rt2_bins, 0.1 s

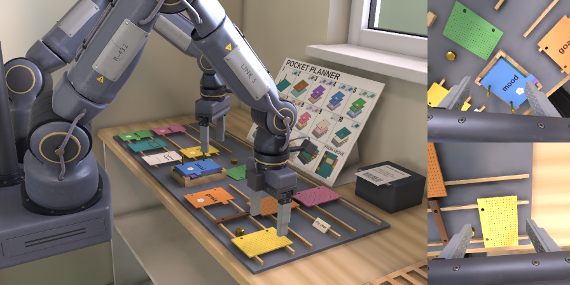R 419 -364 68, 0 0 -100, 1 -100 0, 83. L 482 -10 107, 0 0 -100, -81 -58 0, 83. Base. Camera -88 -1059 552, 45 82 -35, 88 -48 1

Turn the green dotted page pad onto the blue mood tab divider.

0 128 128 128 128 128 128 62 131 128 128 128 129 114 62 128 128 128
